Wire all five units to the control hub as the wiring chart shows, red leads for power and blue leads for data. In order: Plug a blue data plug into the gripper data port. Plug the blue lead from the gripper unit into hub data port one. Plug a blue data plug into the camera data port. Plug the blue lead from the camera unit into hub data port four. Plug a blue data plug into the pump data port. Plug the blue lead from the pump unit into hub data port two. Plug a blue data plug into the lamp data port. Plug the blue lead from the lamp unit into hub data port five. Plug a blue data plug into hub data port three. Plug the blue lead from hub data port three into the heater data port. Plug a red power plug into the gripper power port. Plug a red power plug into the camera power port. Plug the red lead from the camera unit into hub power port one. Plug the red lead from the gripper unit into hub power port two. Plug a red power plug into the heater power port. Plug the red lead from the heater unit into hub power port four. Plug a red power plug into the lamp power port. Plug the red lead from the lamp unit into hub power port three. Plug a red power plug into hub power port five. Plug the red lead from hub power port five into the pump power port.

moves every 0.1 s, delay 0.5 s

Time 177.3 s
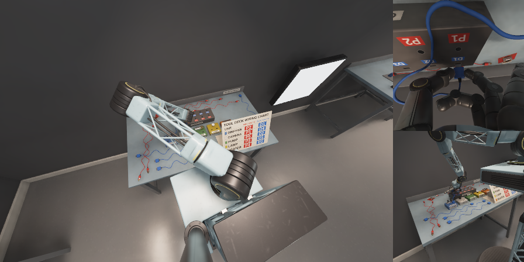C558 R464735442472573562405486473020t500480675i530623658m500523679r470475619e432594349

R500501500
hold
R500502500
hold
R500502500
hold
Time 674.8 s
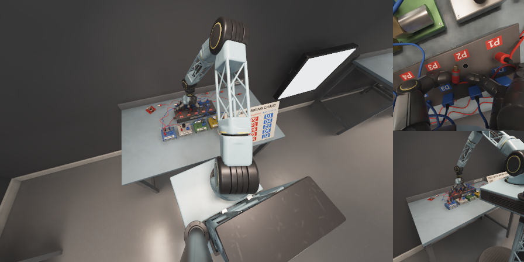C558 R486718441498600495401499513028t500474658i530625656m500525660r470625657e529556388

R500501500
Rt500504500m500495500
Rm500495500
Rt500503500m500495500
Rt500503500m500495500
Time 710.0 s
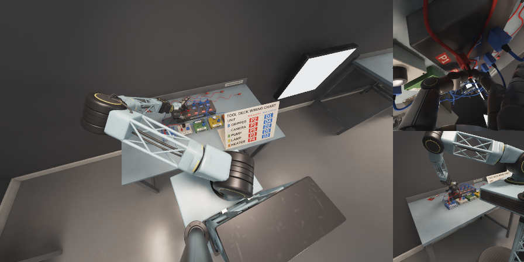C558 R480713430560572535499456590006t500509663i530625656m500538681r470626656e422585323

Rm500494500
hold
hold
hold
R500500499
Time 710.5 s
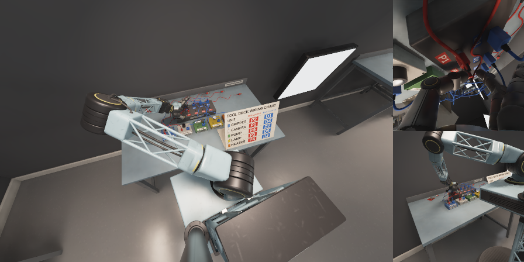C558 R480713430560572535499456590020t500510663i530625656m500552681r470626656e422585323

R500499498
R499496498
R498493498m500500499
R498490499t500499500m500501498
R499488500
R500487501m500501498
R500488501
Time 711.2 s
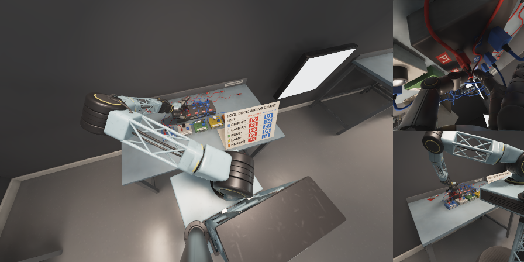C558 R480713430560572535499456590014t500510663i530625656m500547681r470626656e422584323

R500492501m500501499
hold
hold
hold
R501497502496502502500t500468513i500499500m500496500r500499501
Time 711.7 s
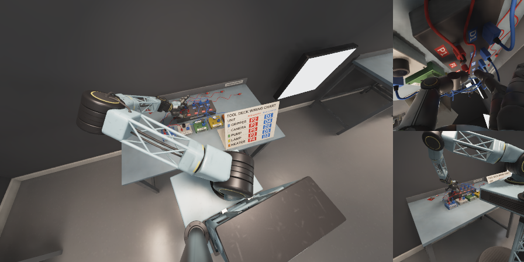C558 R479708430560572535499456590015t500509663i530625656m500548679r470626656e423580321

R502495505492505503500m500493500
R503494508490506504500m500490500
R502495508490506505500m500489500
R502495507490507505500t500495501m500488500
R504496507490507504500m500488500
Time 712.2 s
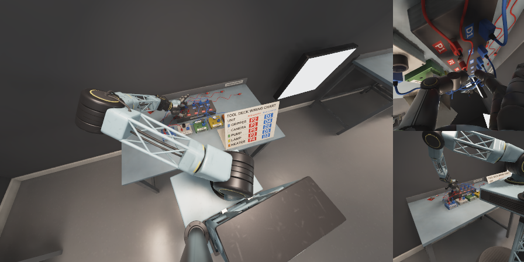C558 R479706430560572535499457590017t500508664i530625656m500549678r470626656e424579321

R504497508490506505500m500488500
R504497508490506505500m500488500
R504497509490507505500t500509498i500504496m500490497r500498502
R502498509490507504500t500499500i500505495m500499500r500500501
R501499507490506504500t500499500m500499500
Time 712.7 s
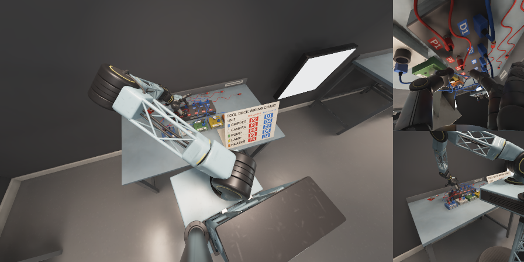C558 R480703433557581515513473596033t500478676i530619662m500534678r470625657e435570336

R501500504490506504500i500508493m500500501
R501500501494504503500
Ri500505496r500501499
R500500499t500499500
hold
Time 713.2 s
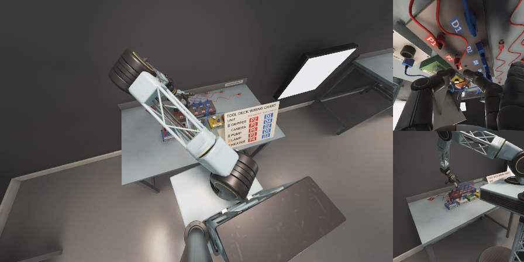C558 R481702437551586494525492597018t500480675i530619662m500522677r470625657e446567352

hold
hold
hold
Rt500502500m500499500
R500501499t500505500m500496500
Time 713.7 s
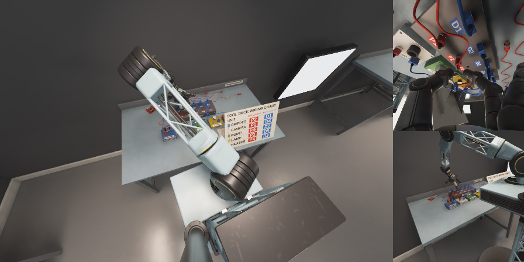C558 R482702437548587486529500596020t500478676i530625657m500521678r470624658e452568359

R500503499
R500504499t500505500m500496500
R501504500t500503499m500496499r500501499
R501504499t500510496i500497502m500484494r500498501
R500504499t500501500i500500499m500498500r500501499
R500504500t500505499i500498501m500493498r500501499
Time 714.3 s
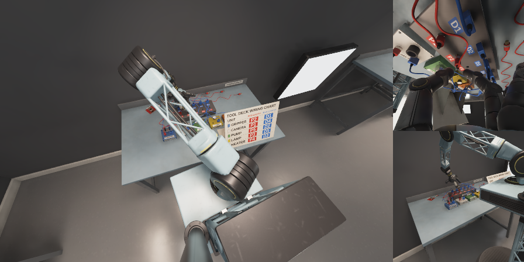C558 R482702437548587486529500596018t500479676i530624657m500520678r470623658e452568358

R500503500t500502500i500495504m500498500r500500499
R500503500t500504499i500496504r500498502
R500503500t500504499i500494505m500495499r500496504
R500504500t500503499i500492506m500496499r500496503
R500504501t500502500i500492506m500498500r500496503
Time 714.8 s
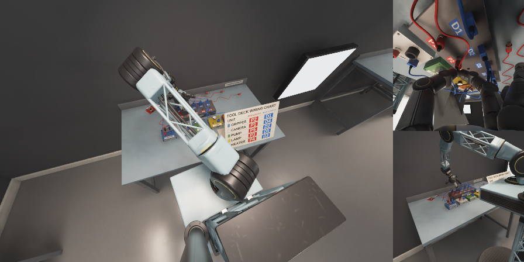C558 R482705437548586485529500596000t500486674i530622659m500510675r470620661e451569359

R499505500t500501500i500492505m500499500r500497502
R499505500m500500501r500499500
R499504500t500501500i500499500r500502498
R499504500t500500501i500505497m500500501r500502498
R499504500i500507496r500503498
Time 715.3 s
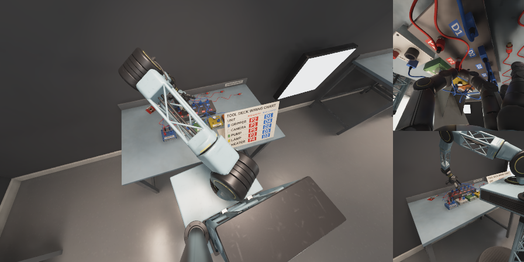C558 R482705437548586485529500596001t500486675i530616664m500511676r470615665e451570359

R499505500i500507496r500503498
Ri500505496r500504497
R500506500i500504497r500504497
R500506500i500503497
R500506500i500503498r500503498
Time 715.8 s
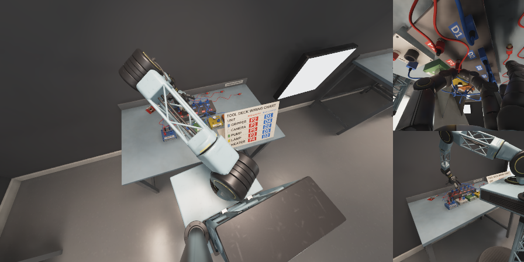C558 R481706437548586486529500596003t500486675i530609668m500512677r470613666e451571360

R500505500i500502498r500502498
hold
Ri500501499r500502498
hold
Rr500505496
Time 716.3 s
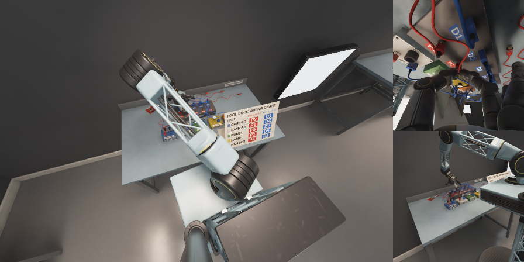C558 R481707437548586486529500596003t500486676i530619662m500512677r470619662e450572360

R501503500t500498500i500501499m500502500r500505496
R501502500t500494500i500502498m500506501r500505496
R501500500t500491500i500503498m500509501r500504496
R500498500t500491500m500509501
R500495500m500507500
